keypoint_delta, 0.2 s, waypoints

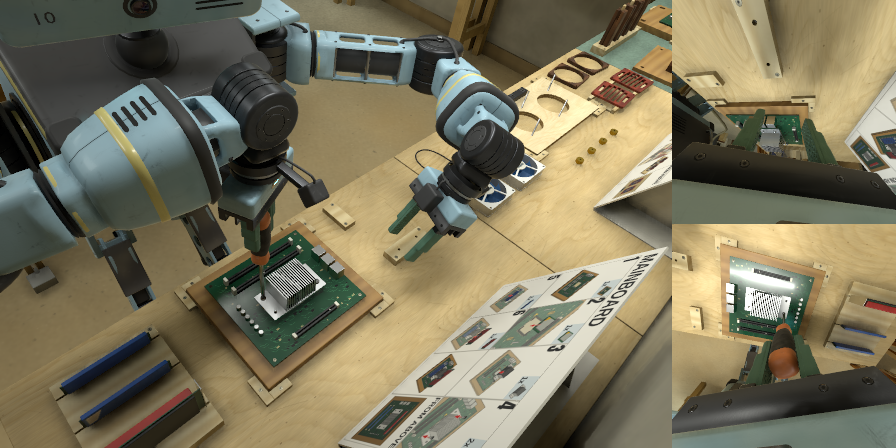R -65 514 430, -2 100 1, -37 0 -93, 29. L 168 628 524, -50 85 -19, 36 0 -93, 53. Base. Camera 721, 6 75 66, 100 -8 0

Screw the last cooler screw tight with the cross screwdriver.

R499501498498501471505501534 L500500500 B500500500
